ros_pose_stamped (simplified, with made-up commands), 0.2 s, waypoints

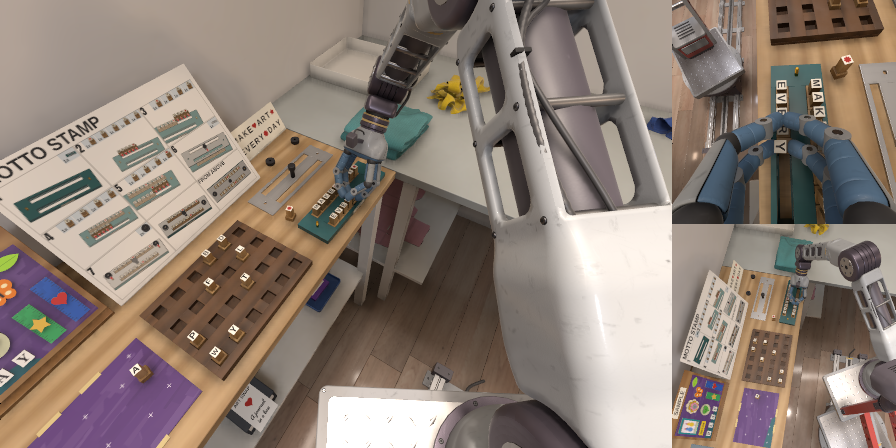R 791 181 37, -49 29 -83, 53 85 -2, 0, tips 18 -6 145, 18 6 145, -18 10 145, -18 -15 147. Base. Head 2 52. Camera 277 193 578, 61 2 -79, 4 -100 0
pose: {position: {x: 0.7907, y: 0.1812, z: 0.0372}, orientation: {x: -0.268, y: -0.917, z: -0.073, w: 0.286}}
gripper: {position: 0.0000}
thumb: {thumb_x: 0.0184, thumb_y: -0.0065, thumb_z: 0.1455}
index: {index_x: 0.0184, index_y: 0.0058, index_z: 0.1452}
middle: {middle_x: -0.0184, middle_y: 0.0100, middle_z: 0.1454}
ring: {ring_x: -0.0184, ring_y: -0.0149, ring_z: 0.1473}
base: {forward: 0.0000, left: 0.0000, turn_left: 0.000}
head: {pan: 0.040, tilt: 0.910}

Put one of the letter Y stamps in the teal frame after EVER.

pose: {position: {x: 0.7895, y: 0.1813, z: 0.0340}, orientation: {x: -0.268, y: -0.917, z: -0.073, w: 0.287}}
gripper: {position: 0.0069}
thumb: {thumb_x: 0.0184, thumb_y: -0.0112, thumb_z: 0.1463}
index: {index_x: 0.0184, index_y: 0.0108, index_z: 0.1461}
middle: {middle_x: -0.0184, middle_y: 0.0111, middle_z: 0.1466}
ring: {ring_x: -0.0184, ring_y: -0.0111, ring_z: 0.1458}
head: {pan: 0.042, tilt: 0.910}
